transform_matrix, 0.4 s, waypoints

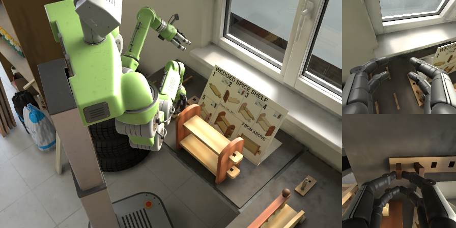R 385 227 881, 2 -5 -100, 94 33 0, 6, tips 19 -11 146, 18 11 147, -18 5 146, -18 -4 145. L 503 417 1128, 69 -9 -72, -2 -100 10, 44, tips 18 30 147, 18 -30 147, -18 -30 147, -18 30 146. Base. Camera -80 -907 2201, 24 63 -74, 92 -38 -3
right matrix: -0.333 0.943 0.023 0.385 0.941 0.334 -0.051 0.227 -0.056 0.004 -0.998 0.881; gripper: 0.006; thumb: 0.019 -0.011 0.146; index: 0.018 0.011 0.147; middle: -0.018 0.005 0.146; ring: -0.018 -0.004 0.145
left matrix: 0.727 -0.024 0.686 0.503 0.048 -0.995 -0.086 0.417 0.685 0.096 -0.722 1.128; gripper: 0.044; thumb: 0.018 0.030 0.147; index: 0.018 -0.030 0.147; middle: -0.018 -0.030 0.147; ring: -0.018 0.030 0.146
base: 0.000 0.000 0.000

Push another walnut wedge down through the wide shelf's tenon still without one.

right matrix: -0.330 0.943 -0.049 0.381 0.931 0.334 0.148 0.236 0.156 0.003 -0.988 0.885; gripper: 0.000; thumb: 0.018 0.016 0.131; index: 0.018 -0.026 0.123; middle: -0.018 -0.028 0.122; ring: -0.018 0.029 0.122
left matrix: 0.726 -0.024 0.687 0.503 0.048 -0.995 -0.087 0.417 0.686 0.096 -0.721 1.128; thumb: 0.019 0.030 0.147; index: 0.018 -0.031 0.147
